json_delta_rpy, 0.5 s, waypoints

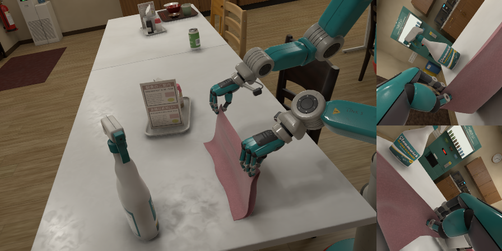R 425 -172 117, 35 1 -94, 94 3 35, 0, tips 10 17 82, 13 28 81, 2 27 83, -8 28 81, -18 30 72. L 416 71 115, 35 2 -94, -94 -3 -35, 0, tips 10 -18 82, 13 -28 81, 4 -28 82, -8 -29 81, -18 -30 72. Camera 541 549 531, -4 -85 -52, -98 14 -15

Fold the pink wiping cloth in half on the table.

{"right": {"position": {"x": -62.3, "y": -1.8, "z": -55.5}, "rotation": {"roll": 0.1, "pitch": -3.5, "yaw": -0.1}, "grip": 0.00, "thumb": {"thumb_x": 0.9, "thumb_y": 12.8, "thumb_z": -3.4}, "index": {"index_x": -0.1, "index_y": -6.2, "index_z": -3.3}, "middle": {"middle_x": 1.1, "middle_y": -2.5, "middle_z": -2.0}, "ring": {"ring_x": 0.1, "ring_y": 0.7, "ring_z": -0.1}, "little": {"little_x": 0.2, "little_y": 0.5, "little_z": -0.1}}, "left": {"position": {"x": -62.4, "y": -2.0, "z": -54.7}, "rotation": {"roll": 0.0, "pitch": -3.5, "yaw": -0.4}, "grip": 0.00, "thumb": {"thumb_x": 1.0, "thumb_y": -13.6, "thumb_z": -4.1}, "index": {"index_x": -0.4, "index_y": 6.9, "index_z": -2.9}, "middle": {"middle_x": -0.2, "middle_y": 1.6, "middle_z": -0.9}, "ring": {"ring_x": 0.0, "ring_y": 0.2, "ring_z": -0.1}, "little": {"little_x": -0.8, "little_y": -0.6, "little_z": -0.1}}}
